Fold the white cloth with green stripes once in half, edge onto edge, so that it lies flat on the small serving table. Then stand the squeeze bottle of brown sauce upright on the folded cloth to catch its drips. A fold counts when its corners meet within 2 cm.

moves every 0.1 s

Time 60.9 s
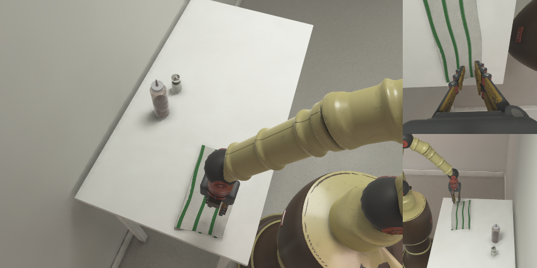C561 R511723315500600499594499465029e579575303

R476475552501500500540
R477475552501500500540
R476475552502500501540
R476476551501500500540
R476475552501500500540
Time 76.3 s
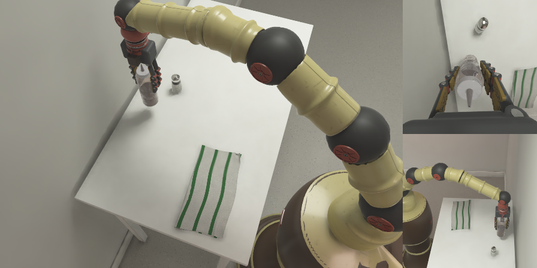C561 R455705412500600500594500465056e538610351

R512497484
R522497469
R531496456
R533495452
R533497451
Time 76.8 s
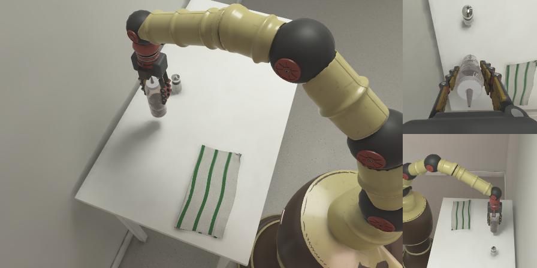C561 R465705398499600501594501465056e547597341

R533498451
R533499452
R533498451
R534498452
R534497451
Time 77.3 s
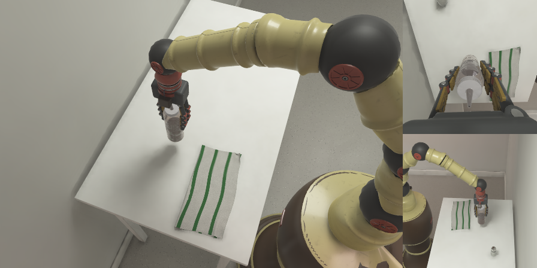C561 R481705373500600501594501465056e561583327

R534498452
R534498452
R534498452
R534499452
R532503455
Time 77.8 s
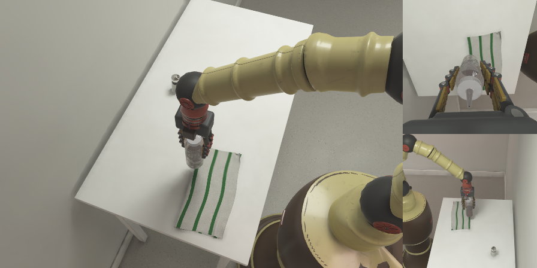C561 R498705349500600501594501465056e577575313

R530507459
R524510467
R518509475
R510506487
R504501496
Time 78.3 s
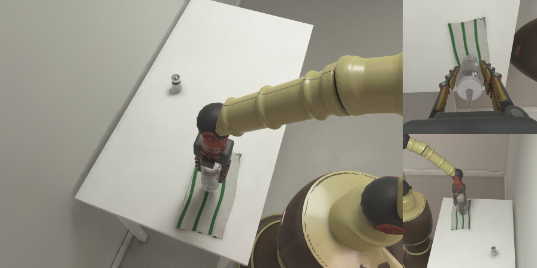C561 R508710333500600501594500465056e584573307

hold
hold
hold
hold
R501498502
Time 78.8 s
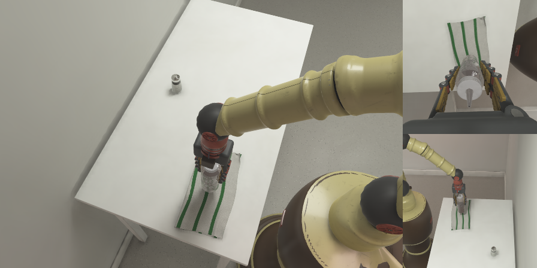C561 R508710333501600500594500465056e584573307

hold
R501498502
hold
hold
R502509501
